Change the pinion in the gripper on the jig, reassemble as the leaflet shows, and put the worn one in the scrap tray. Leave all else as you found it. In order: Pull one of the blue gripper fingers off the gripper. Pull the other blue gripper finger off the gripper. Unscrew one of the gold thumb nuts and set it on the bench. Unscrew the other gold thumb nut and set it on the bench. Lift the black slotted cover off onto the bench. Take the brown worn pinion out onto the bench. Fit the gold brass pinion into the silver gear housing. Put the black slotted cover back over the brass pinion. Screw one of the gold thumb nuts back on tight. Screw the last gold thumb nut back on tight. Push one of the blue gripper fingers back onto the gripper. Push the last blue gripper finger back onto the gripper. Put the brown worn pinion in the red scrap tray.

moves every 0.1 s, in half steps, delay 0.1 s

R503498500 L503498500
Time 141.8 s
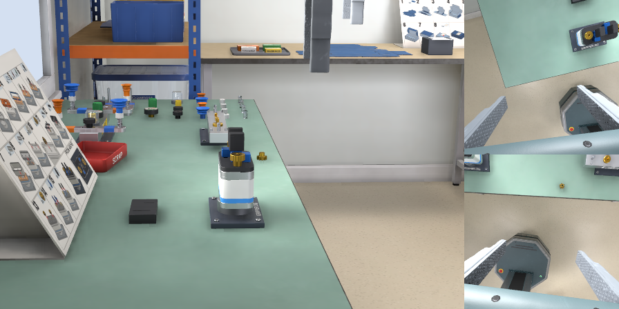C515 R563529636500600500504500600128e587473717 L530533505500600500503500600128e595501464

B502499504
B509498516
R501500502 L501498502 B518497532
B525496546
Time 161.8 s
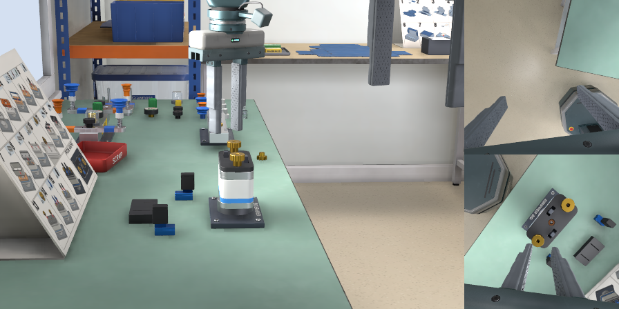C515 R501573571499600500414499449034e508491655 L551533448500600500460499592128e628501439

R515534497
R506528501
hold
R501508502500500500500
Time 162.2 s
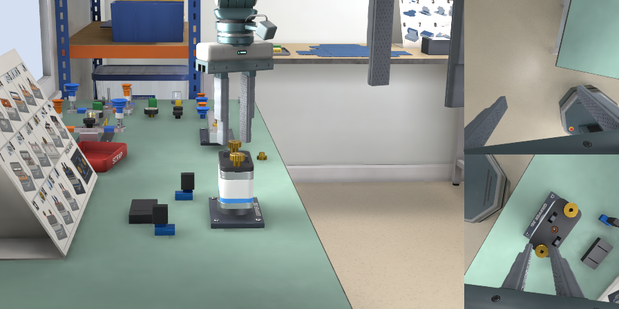C515 R503578570500600500412500453034e508493654 L551533448500600500460499592128e628501439

R501500502
hold
hold
R501498502500500500495
hold
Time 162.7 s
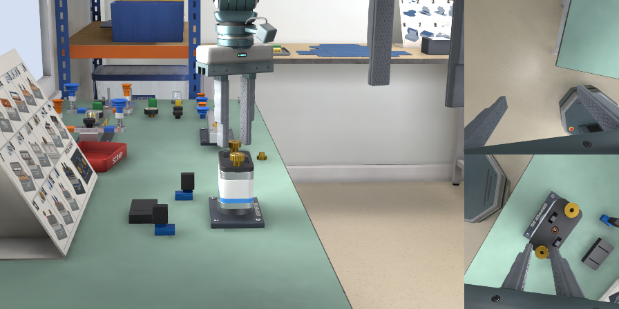C515 R503578570500600500412500453034e508494654 L551533448500600500460499592128e628501439

R501498502500500500495
hold
R502498503500500500495
hold
R501498502500482500495
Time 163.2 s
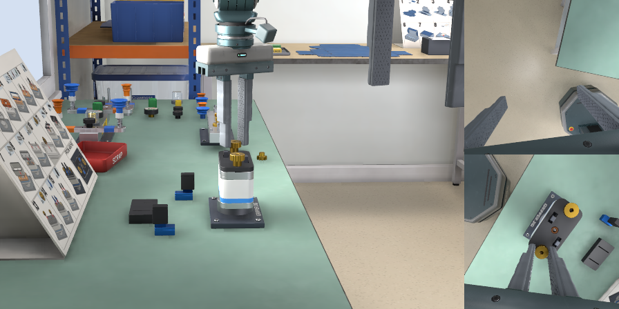C515 R503578570500600500412500453024e508494654 L551533448500600500460499592128e628501439

R501498502500440500500
R501498502500398500500e500502493
R502498503500372500500
R502498503500362500500
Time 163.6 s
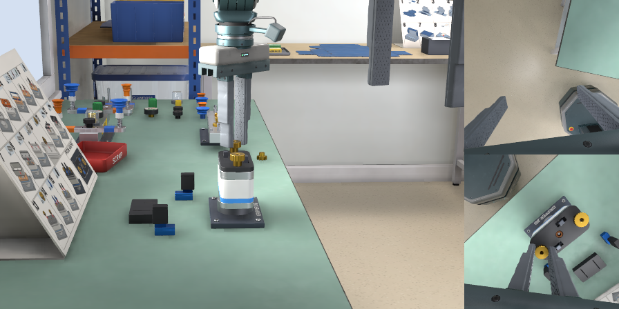C515 R503578570500600500443500418024e508494654 L551533448500600500460500592128e628501439

R502498503500358500500
R502498503500358500500
R501498502500358500500e499508496
R501500502500358500500
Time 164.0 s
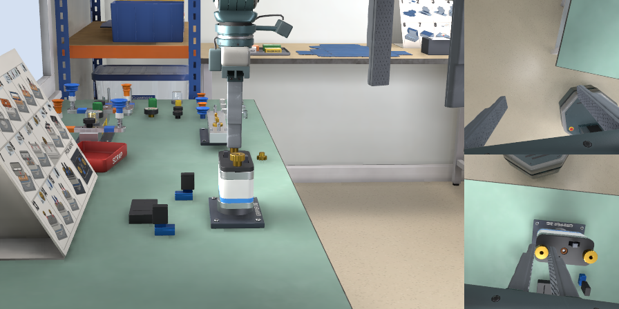C515 R503578570500600500521500402024e507495654 L551533448500600500460499592128e628501439

R501500502500358500500
R501500502500356500500
R501500502500356500500e499506496
R501500502500356500500
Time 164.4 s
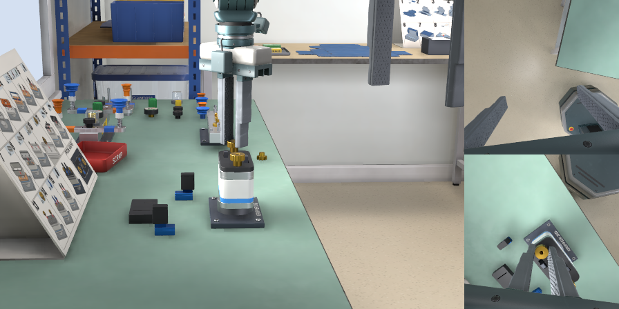C515 R503578570500600500587500450024e507496654 L551533448499600500460499592128e628501439

R501500502500358500500
R501500502500358500500
R501500502500358500500e500504493
R501500502500358500500
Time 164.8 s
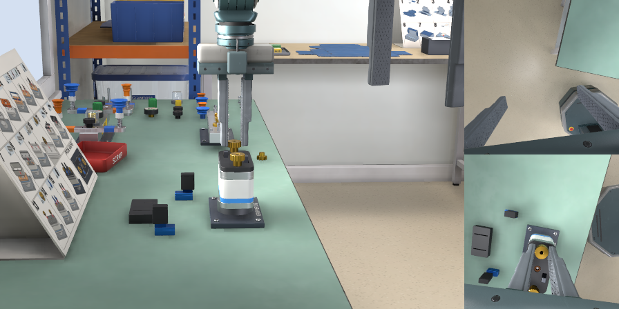C515 R503578570500600500595500530024e507497654 L551533448500600500460500592128e628501439

R501500502500358500500
R501500502500356500500
R501500502500356500500
R501500502500356500500e499506496
